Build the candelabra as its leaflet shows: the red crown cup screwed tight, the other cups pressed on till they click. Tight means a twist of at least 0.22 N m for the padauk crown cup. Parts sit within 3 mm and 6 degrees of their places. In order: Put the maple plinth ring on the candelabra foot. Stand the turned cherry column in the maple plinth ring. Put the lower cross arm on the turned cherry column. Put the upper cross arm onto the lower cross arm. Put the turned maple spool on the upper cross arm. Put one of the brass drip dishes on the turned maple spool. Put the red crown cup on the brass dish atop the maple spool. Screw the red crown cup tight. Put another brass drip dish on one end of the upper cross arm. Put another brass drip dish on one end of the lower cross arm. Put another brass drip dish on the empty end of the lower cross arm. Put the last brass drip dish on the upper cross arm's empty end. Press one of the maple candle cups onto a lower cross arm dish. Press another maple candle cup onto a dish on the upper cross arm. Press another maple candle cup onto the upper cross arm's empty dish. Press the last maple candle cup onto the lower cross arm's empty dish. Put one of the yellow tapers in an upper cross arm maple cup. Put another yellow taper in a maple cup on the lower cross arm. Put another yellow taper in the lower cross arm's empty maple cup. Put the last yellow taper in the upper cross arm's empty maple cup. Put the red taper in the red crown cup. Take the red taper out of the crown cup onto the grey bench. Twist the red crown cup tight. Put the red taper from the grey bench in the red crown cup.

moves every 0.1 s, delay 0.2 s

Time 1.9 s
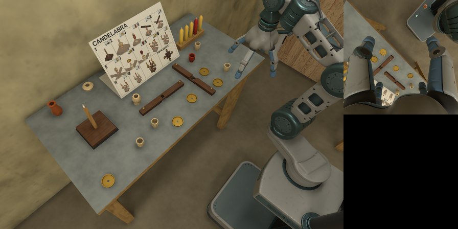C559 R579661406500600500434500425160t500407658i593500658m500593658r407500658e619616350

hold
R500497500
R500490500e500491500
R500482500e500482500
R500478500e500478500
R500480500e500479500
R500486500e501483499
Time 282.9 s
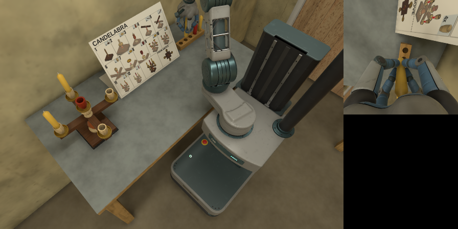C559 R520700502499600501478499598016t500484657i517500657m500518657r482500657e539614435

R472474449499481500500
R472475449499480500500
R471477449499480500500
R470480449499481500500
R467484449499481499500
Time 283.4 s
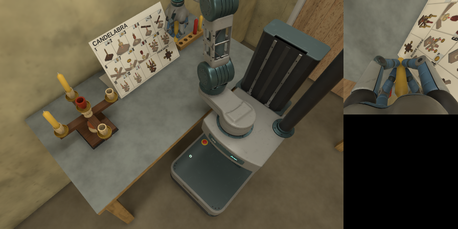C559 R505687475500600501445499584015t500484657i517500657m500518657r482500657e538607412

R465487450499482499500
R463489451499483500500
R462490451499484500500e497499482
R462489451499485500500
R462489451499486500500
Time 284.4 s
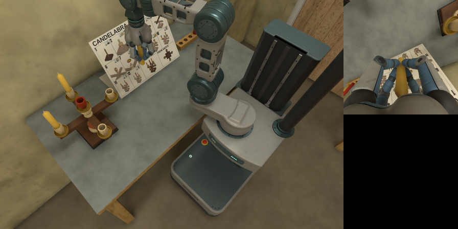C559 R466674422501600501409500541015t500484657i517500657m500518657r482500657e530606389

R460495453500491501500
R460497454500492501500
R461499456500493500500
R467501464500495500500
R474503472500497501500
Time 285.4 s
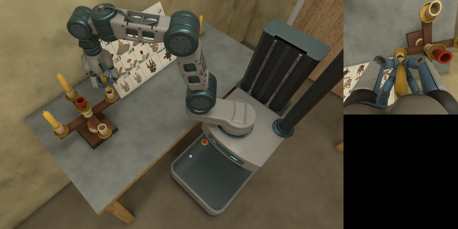C559 R438673389500600500403500523015t500484657i517500657m500518657r482500657e509609380

hold
R500500501
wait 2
R501504500
R502508500m499481490
R502510500m499481490
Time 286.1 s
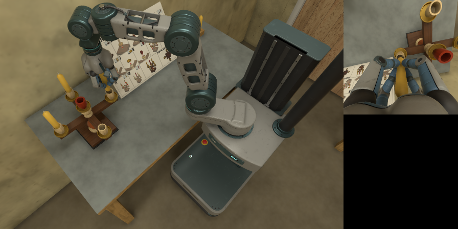C559 R438673389500600500403500523015t500484657i517500657m500518657r482500657e510609380

R501509500m499481490e502500503
R500506500m499481490e501500503
Rm499481490e501500501
Rt500509496i486500493m499484492r515500492
Rt500507497i489500495m499487494r513500494
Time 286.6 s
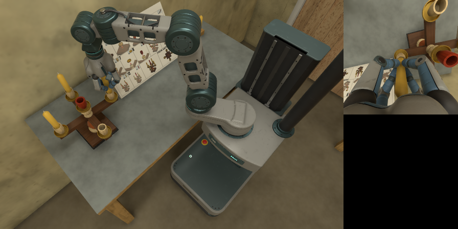C559 R438677390500600500403500523015t500484657i517500657m500518657r482500657e510609381

R500500500m499486494
R500504500m498486494
R500509500m498486493
R500511500m498486493
R500510500t500506497i491500496m499489495r510500495
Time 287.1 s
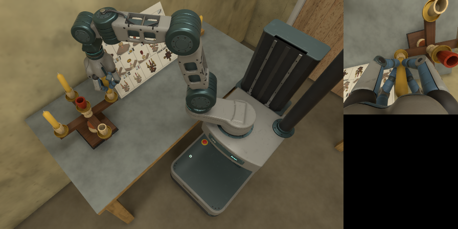C559 R438678389500600500403500523016t500484657i517500657m500519658r482500657e510609381

R500506500t500502499i497500499m500496499r503500499
Rt500499500i501500500m500501500r499500500
Rt500497500i503500500m500503500r497500500
Rt500495500i505500500m500505500r495500500
Rt500482499i518500499m500517499r483500499
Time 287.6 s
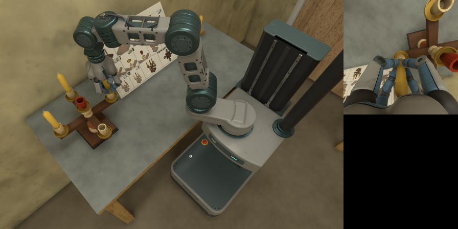C559 R438681389500600500403500523018t500482657i519500657m500520658r481500658e510609381

Rt500478500i521500500m500520499r480500500
Rt500484500i516500500m500515499
Rr492500500
hold
hold
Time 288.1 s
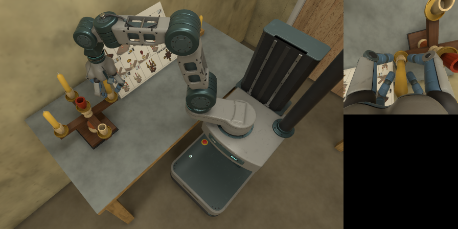C559 R438682390500600500403500523060t500460657i539500657m500539657r461500658e510609381

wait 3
R501498501
R507491504
R513482508
R517476510
R518475511
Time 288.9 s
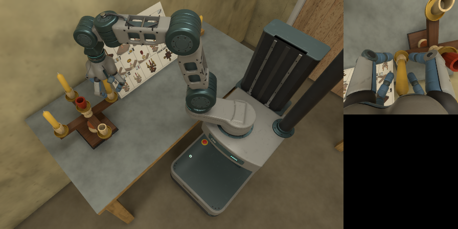C559 R440679391500600500403500523062t500460657i540500657m500540657r460500657e513608382

R517476511
R517478512500501500500
R521486518500504499500
R526495526500507499500
R532500537500511499500
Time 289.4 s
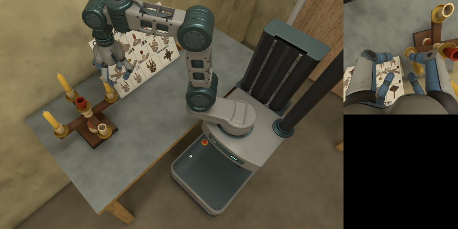C559 R449667397499600500403499524062t500460657i540500657m500540657r460500657e522606383

R538503546500515500500
R541505550500518500500e526499512
R541506551500519499500
R539506552500519499500
R538507553500519500500
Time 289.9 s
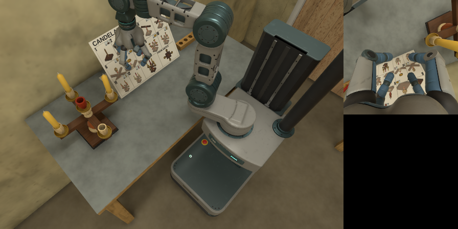C559 R468668419499600500412500548062t500460657i540500657m500540657r460500657e534605388

R537509554501520500500
R535510555501520499500t500505500i494500500m500495500r506500500
R531511556500519499500t500512500i488500500m500489500r512500500
R529512558501518500500i488500500m500489500r512500500
R529513558501518500500t500504500i499500500m500496500r501500500
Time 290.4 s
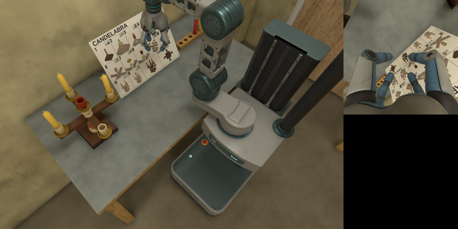C559 R488673448500600499435500576057t500462657i538500657m500538657r462500657e537605398

R529513557501517500500t500504499i494500498m500494499r506500498
R530512557501516500500t500503500i497500500m500496500r504500500
R531512557501516500500t500503499i494500499m500496499r506500499e504508542
R534512556501515500500t500507497i489500496m500490496r511500496
R535513554501514500500t500501500i498500500m500498500r502500500
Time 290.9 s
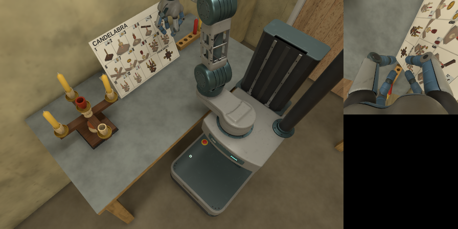C559 R504679479500600499462501592036t500473657i527500657m500528657r473500657e537608418

R536513553501513500500t500504499i494500498m500493498r506500498
R537514552501512500500t500498501i501500501m500502501r499500501
R539514552501510500500t500498501i504500502m500504502r495500502
R539514551501509500500t500497502
R539514550501509500500
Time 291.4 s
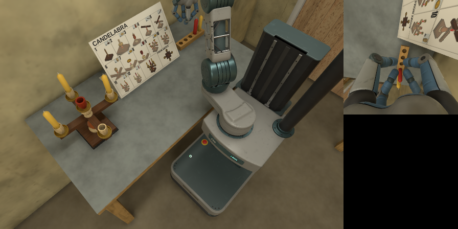C559 R523686508500600499485501599027t500476656i521500655m500522655r479500655e542617441

R537515548501508500500i502500501
R532513540501506500500
R524510531501503500500
R512505517501501500500
hold
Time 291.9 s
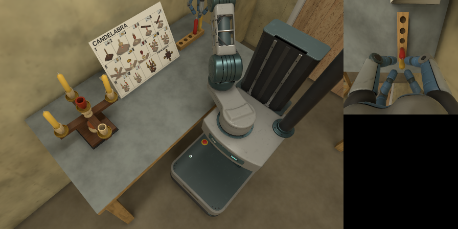C559 R543694532500600499499501600033t500474658i526500658m500526657r474500657e552635462

R499499501
hold
hold
R499511500
R499522499
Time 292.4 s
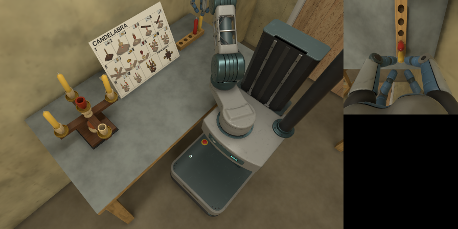C559 R544694535500600500500500600033t500474658i526500658m500526657r473500657e553637464

R499533499
R499538500
R500539500
R499536500
R500529500
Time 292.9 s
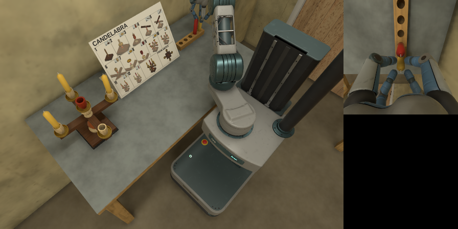C559 R544709535500600499500501600034t500474658i526500658m500526657r473500657e551638464

R500521500t500505500i495500500m500496500r505500500
R500511499
Rt500505500i495500500m500495500r505500500
R500499500t500506500i494500500m500495500r505500500
Rt500505500i495500500m500496500r505500500
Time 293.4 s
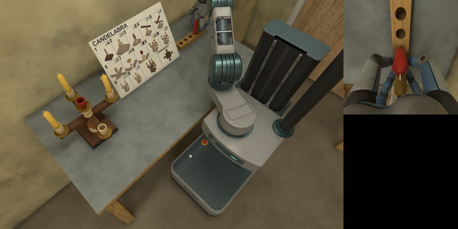C559 R544721535500600499499501600026t500478658i522500658m500523657r477500657e550640464

Rt500506500i494500500m500495500r505500500
Rt500501500i499500500m500499500r501500500
Rt500505497i492500496m500493497r507500496
Rt500510494i485500491m500486492r514500492
Rt500513493i481500489m500482490r518500490
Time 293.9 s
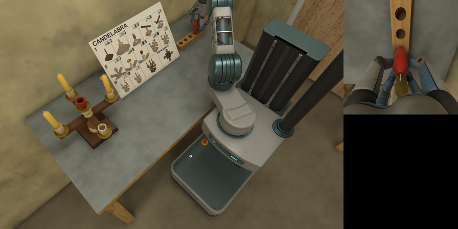C559 R544721535500600500499500600018t500483658i518500658m500520658r481500658e550640464

R500498500
R500488500t500511494e503494497
R500475500e504491497
R500462499500499500500
R499454499500498500500
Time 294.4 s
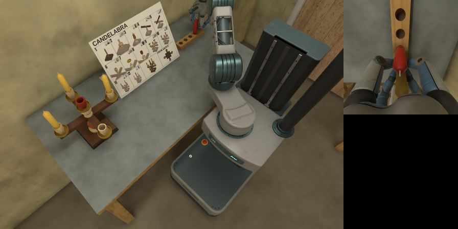C559 R544716535500600500500500600015t500484657i517500657m500518657r482500657e551638464

R498446496500497500500
R497440493500496500500
R494438488500495500500
R489441481499495500500
R483449470499494500500
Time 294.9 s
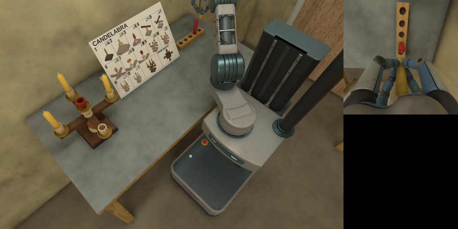C559 R543687532500600501493499600015t500484657i517500657m500518657r482500657e551632460

R477458460499494500500
R473472452499493500500
R471485448499493500500
R470496445499493499500
R469501443499492499500e492475446
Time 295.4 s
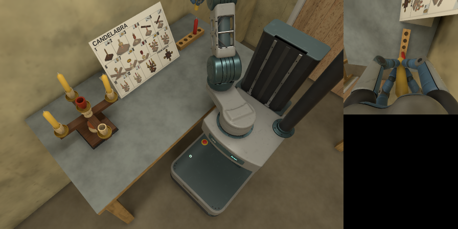C559 R531668511499600500482499598015t500484657i517500657m500518657r482500657e545616441

R470506442499491500500e496481448
R471508443499491500500e496486451
R469509443499490500500e496490453
R469509443499489500500e498493456
R470509444499489500500
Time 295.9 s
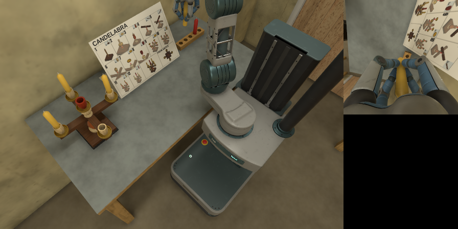C559 R515671480500600501466499594015t500484657i517500657m500518657r482500657e542606413

R471508444499489500500
R470507443499488500500
R470506443499487500500
R470505444499486500500
R470504444499486500500
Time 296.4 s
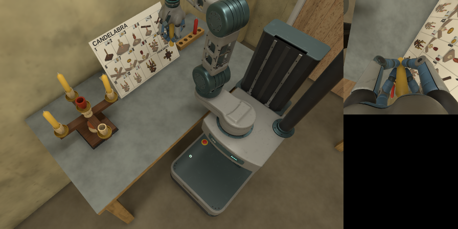C559 R499675450500600500447500585015t500484657i517500657m500518657r482500657e542605392

R469502443500485500500
R469500443500484500500
R470498444499484500500
R470496445499484500500
R469494444499483500500
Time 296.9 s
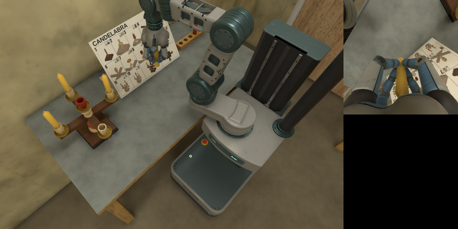C559 R483676420500600501425500566015t500484657i517500657m500518657r482500657e543606380

R468493444499483500500
R468493445499483500500t500510495m500482490
R468493445499483500500
R468492445500483501500
R467493446500482501500
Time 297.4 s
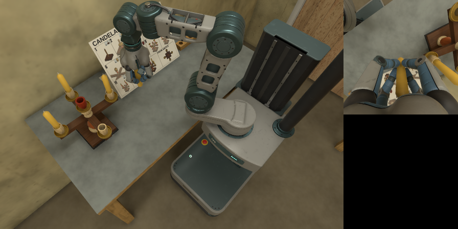C559 R466673390501600500408501540015t500484657i517500657m500518657r482500657e537606375

R466494447499483500500
R465496447499484500500
R463500448500484501500
R464503451500485501500
R468506460499489501500
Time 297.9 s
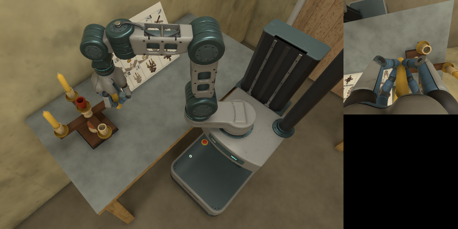C559 R448670361501600500401501510015t500484657i517500657m500519657r482500657e520606367

R475508472499492501500
R486505486
R495502496
hold
hold
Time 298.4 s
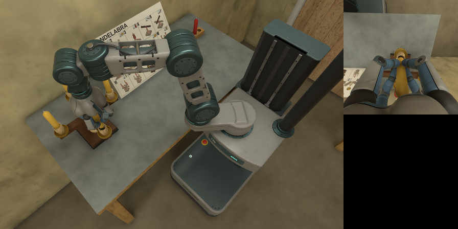C559 R438673347500600500400500497015t500484657i517500657m500519657r482500657e508609361

hold
R500504500
R500508500500499500500
R500511500
R500510500500500500500
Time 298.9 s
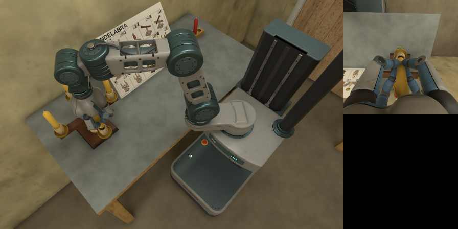C559 R437675348500600500400500497015t500484657i517500657m500519657r482500657e508609361

R500506500
hold
hold
Rt500509496i482501490r517501491
R500500500i482501490r517501491
R500504500i482501490r517501491
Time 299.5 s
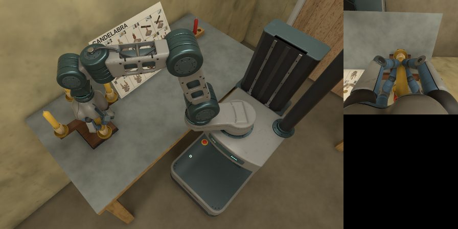C559 R437677348500600500400500497015t500484657i517500657m500519657r482500657e508609361

R500508501i482501490r517501491
R500511501i482501490r517501491
R501510500t500507497i486501493m500486493r513501494
R500506500t500502499i495500498m500495498r504500498
Rt500499500i501500500m500501500r499500500
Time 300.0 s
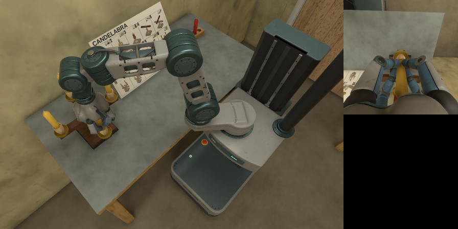C559 R438681348500600500400500497016t500484657i517500657m500519657r482500657e508609361

Rt500497500i503500500m500503500r497500500
Rt500495500i505500500m500505500r495500500
Rt500482500i518500500m500518500r482500500
Rt500478500i522500499m500519500r480500500
Rt500484500i517500500
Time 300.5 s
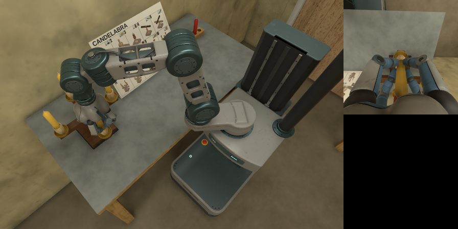C559 R438682348500600500400500497031t500476657i524500658m500526657r475500657e508609361

Ri508500500m500507500
hold
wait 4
R501499501
R506491506
R511482511e512496510
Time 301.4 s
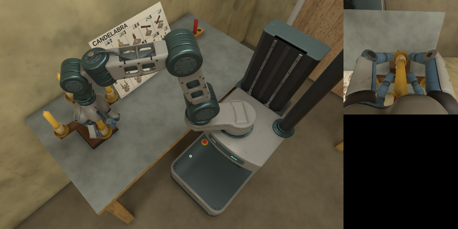C559 R438682348500600500400500497061t500460657i540500658m500540657r459500657e508609361

R514476514
R514475515
R513476514
R513479515
R517487520500503499500
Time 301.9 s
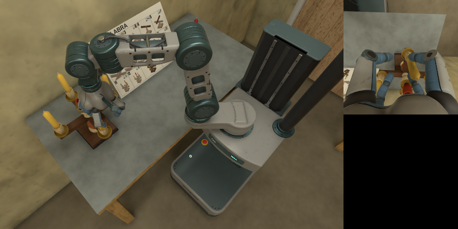C559 R444670355499600500400499497061t500460657i540500658m500540657r459500657e516607366

R521496527500506499500
R528502538500510500500
R534505546500513500500
R537507551500515499500
R538509552500516499500
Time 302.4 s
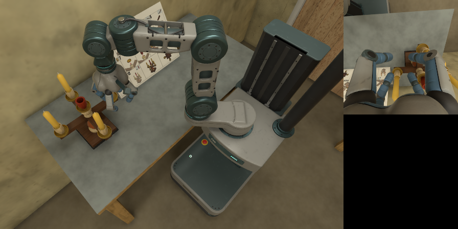C559 R457668372499600500401499511061t500460657i540500658m500540657r459500657e530605372

R537509553501517499500
R536509553501518499500
R535509554500518499500e520504508
R534510555500518499500e516503509
R533510556501518499500
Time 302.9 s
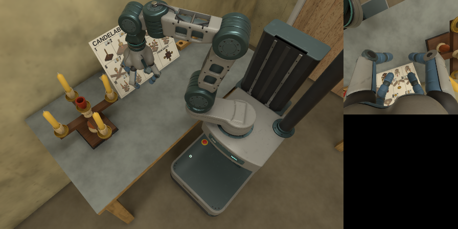C559 R476673400500600499409500541061t500460657i540500658m500540657r459500657e545607376

R531509556501518500500t500505500i494500500m500494500r505500500
R530509556500518500500t500512500i488500500m500488500r511500500
R528509558500517499500i488500500m500488500r511500500
R527509559501517499500t500505500i494500500m500495500r510500500
R526508559501517500500t500504500i496500500m500496500r504500500
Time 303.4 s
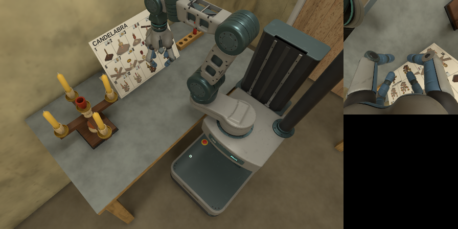C559 R493678430500600499427501568042t500470657i531500658m500531657r468500657e546607382

R526508559501516500500t500501500m500499500r501500500
R525508560501515500500t500504498i493500497m500493497r504500498
R525509559501514499500t500501500i499500500m500499500r500500501
R527509559501514500500t500504499i493500498m500493498r506500498
R527509559501513500500t500508497i488500495m500489495r512500495
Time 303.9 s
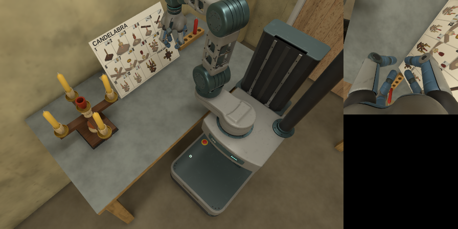C559 R507683462500600499449501586032t500474656i525500656m500525656r473500656e541605400

R527509559501512500500t500511495i483500492m500484492r517500492
R526510559501512500500t500496502i506500502m500505502r496500502
R527511559502511500500
R527511559502510500500t500492504
R526511559501509500500
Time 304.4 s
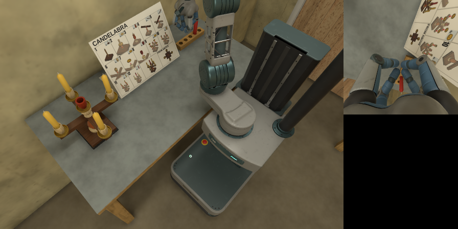C559 R522688493500600499470501595026t500476656i521500655m500521655r479500655e541610425

R525511558501508500500m500502501
R524511555501507500500
R520509547501505500500
R515507536502504500500
R507504520
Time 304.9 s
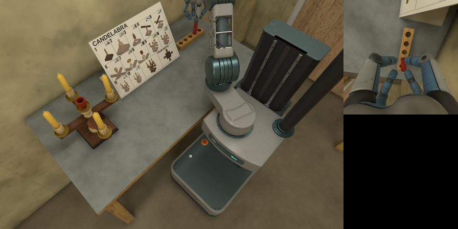C559 R535693522500600499484501599034t500473658i526500657m500526657r474500657e546624452

R501501507
hold
R499500500
R499502500500501500500
R499511500500508500500
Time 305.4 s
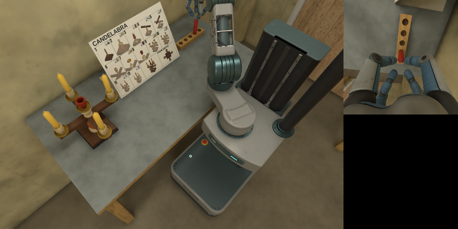C559 R537695527500600500486500599034t500473658i526500657m500526657r474500657e548628456

R498521500500514500500
R498532500500511500500e500503503
R499538500
R501539500
R500536500
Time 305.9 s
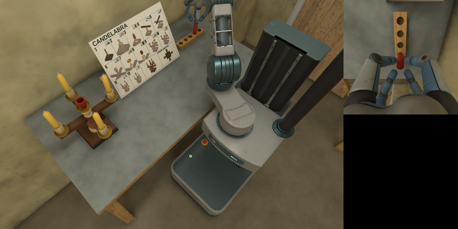C559 R537707527500600500500500600034t500473658i526500657m500526657r474500657e547630457

R499529499
R500521500t500506499i496500500m500496500r504500500
R500511500
R500503500t500505500i496500500m500495500r504500500
Rt500504500i496500500m500495500r504500500
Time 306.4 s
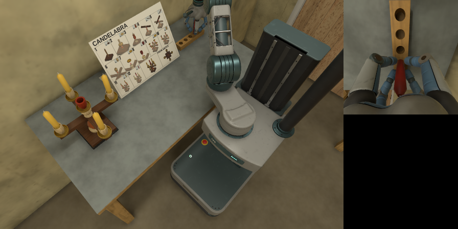C559 R537721528500600500500500600027t500478657i524500657m500524657r476500657e546634459

Rt500504500i496500500m500495500r504500500
Rt500505500i496500500m500495500r504500500
Rt500500501i496500500m500498500r504500500
Rt500499500i496500500m500501500r499500500
Rt500502499i499500499m500497499r502500499
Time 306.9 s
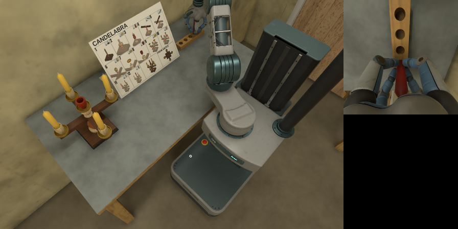C559 R537721527500600500500500600018t500482658i519500657m500519658r481500658e546633459

Rt500508497i493500496m500490496r508500496
Rt500511495i488500494m500485493r514500493
Ri488500494
R500498500
R500488500
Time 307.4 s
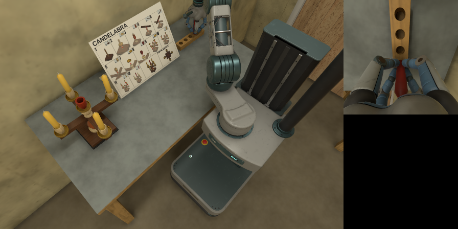C559 R537721527500600500500500600016t500483657i517500657m500518658r482500657e546633459

R500476499
R497471496500499500500
R493472491500498500500
R485469481500496500500
R478464470500495500500
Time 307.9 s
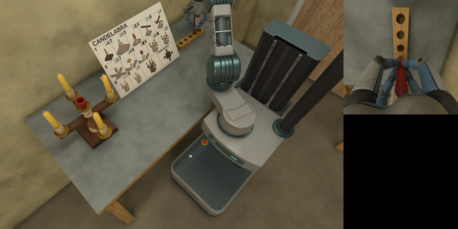C559 R535710526500600500499500600016t500483657i517500657m500518658r482500657e546629456

R473462462500493500500i488500494m500485493r513500494
R472462458499492500500t500510495i487500493m500483491r515500493
R472463456499492500500t500511494i485500492m500482490r517500492
R472463455499492499500t500512494i484500491m500481490r517500491
R472464454499491499500e495483462
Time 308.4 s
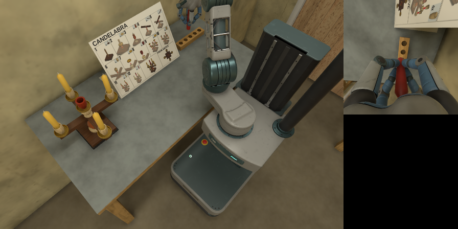C559 R522691506499600501486499599015t500483657i517500657m500518657r482500657e540615436

R472465454499490500500i484500492e497485463
R474466453499489500500e497488463
R473467451499489500500
R473468451499489500500
R474469451499489500500
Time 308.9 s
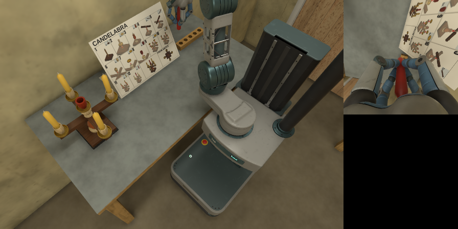C559 R508672481500600501469499595015t500484657i517500657m500518657r482500657e538607415

R474470450499488499500
R474471449499487499500
R474473449499487499500
R473474448499488500500e500499479
R472475447499487500500
